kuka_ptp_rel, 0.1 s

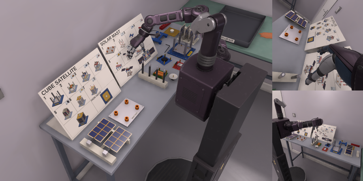R joints 103 48 -115 87 130 -49 -53, 529 -151 197, 0 0 -100, 26 97 0, 81, tips 13 -11 103, 20 89 104, 5 90 105, -9 34 56, -18 32 50. Torso joints 737. Base. Camera -256 733 1099, 47 -52 -71, -74 -67 0

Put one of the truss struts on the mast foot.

PTP_REL {A1 -0.05, A2 0.03, A3 0.03, A4 -0.07, A5 0.05, A6 -0.05, A7 -0.11}
SET_base({forward -0.1, left 7.3, turn_left -1.89})
